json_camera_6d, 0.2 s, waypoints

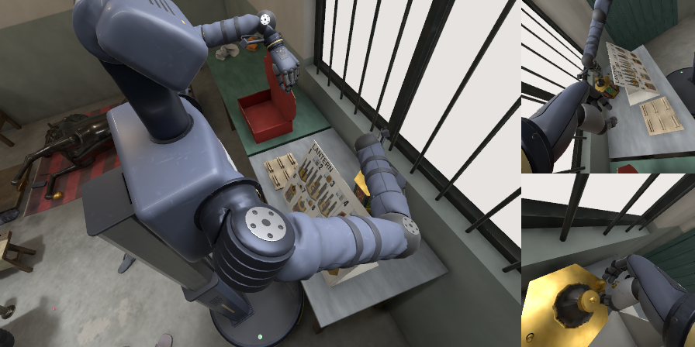R 439 66 857, 14 59 79, 78 43 -45, 26, tips 15 26 124, 24 67 125, 6 67 125, -10 41 65, -21 39 59. L 90 -310 904, 17 63 75, -50 -60 62, 7, tips 16 -31 125, 16 -62 126, 7 -44 74, -10 -40 66, -21 -39 60. Base. Camera 1733, -14 -59 -79
{"right": {"position": [0.439, 0.066, 0.857], "rotation": [0.611, -0.680, 0.405, 0.780, 0.430, -0.455], "gripper": 0.026, "thumb": [0.015, 0.026, 0.124], "index": [0.024, 0.067, 0.125], "middle": [0.006, 0.067, 0.125], "ring": [-0.010, 0.041, 0.065], "little": [-0.021, 0.039, 0.059]}, "left": {"position": [0.090, -0.310, 0.904], "rotation": [-0.847, 0.487, -0.215, -0.503, -0.601, 0.621], "gripper": 0.007, "thumb": [0.016, -0.031, 0.125], "index": [0.016, -0.062, 0.126], "middle": [0.007, -0.044, 0.074], "ring": [-0.010, -0.040, 0.066], "little": [-0.021, -0.039, 0.060]}, "base": [0.000, 0.000, 0.000]}

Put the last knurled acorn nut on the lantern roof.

{"right": {"position": [0.438, 0.061, 0.851], "rotation": [0.611, -0.680, 0.405, 0.780, 0.430, -0.455], "gripper": 0.026, "thumb": [0.015, 0.026, 0.124], "index": [0.024, 0.068, 0.125], "middle": [0.006, 0.067, 0.125], "ring": [-0.010, 0.041, 0.065], "little": [-0.021, 0.039, 0.059]}, "left": {"position": [0.090, -0.310, 0.904], "rotation": [-0.847, 0.487, -0.215, -0.503, -0.601, 0.621], "gripper": 0.006, "thumb": [0.016, -0.030, 0.125], "index": [0.017, -0.063, 0.126], "middle": [0.007, -0.044, 0.074], "ring": [-0.010, -0.040, 0.066], "little": [-0.021, -0.039, 0.059]}, "base": [0.000, 0.000, 0.000]}
